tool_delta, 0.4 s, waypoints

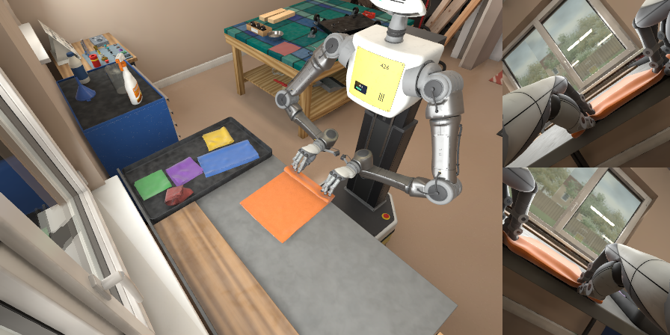R 156 1036 976, -56 71 -43, -57 -71 -42, 0, tips 16 39 136, 26 53 135, 7 55 136, -11 51 131. L 263 1035 839, -56 71 -42, 57 71 42, 3, tips 16 -37 136, 26 -56 136, 7 -57 137, -11 -52 132. Base. Camera 1061, -5 72 70, 100 7 0

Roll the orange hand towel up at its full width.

R499513498519499500500t502518495i497491497m500495497r500500500 L499490497481500500497t502482494i497511496m499506497r500500499 B500500500
